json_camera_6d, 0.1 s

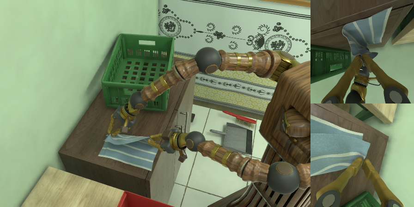R -181 118 1240, -56 62 54, -79 -60 -14, 2. L -11 148 1171, -72 7 69, -44 72 -54, 1. Camera 1048, -1 -69 -72
{"right": {"position": [-0.181, 0.118, 1.240], "rotation": [-0.239, 0.506, -0.829, -0.790, -0.597, -0.137], "gripper": 0.002}, "left": {"position": [-0.011, 0.148, 1.171], "rotation": [0.536, 0.687, 0.491, -0.436, 0.723, -0.536], "gripper": 0.001}}

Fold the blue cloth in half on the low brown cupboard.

{"right": {"position": [-0.181, 0.134, 1.237], "rotation": [-0.237, 0.496, -0.835, -0.789, -0.600, -0.132], "gripper": 0.000}, "left": {"position": [-0.012, 0.171, 1.170], "rotation": [0.575, 0.656, 0.489, -0.404, 0.748, -0.527], "gripper": 0.000}}
